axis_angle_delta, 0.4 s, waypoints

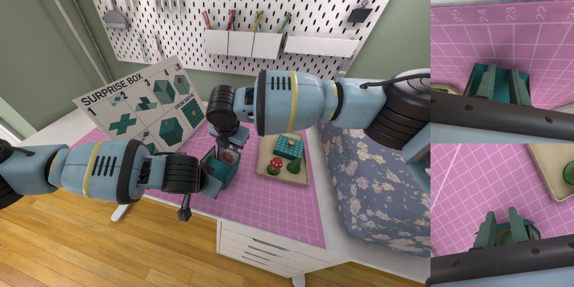R 599 -96 82, 28 -21 -94, -62 -78 -1, 22. L 501 -18 20, 39 -31 -87, 62 78 0, 22. Base. Camera 240 -7 467, 70 -6 -71, -9 -100 0

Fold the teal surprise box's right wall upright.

right position: -2.7 2.2 -2.2; rotation: 0.59 0.81 0.00 6.3
left position: -0.1 0.1 0.0; rotation: 0.29 0.96 -0.01 0.1
base: 0.0 0.0 0.0
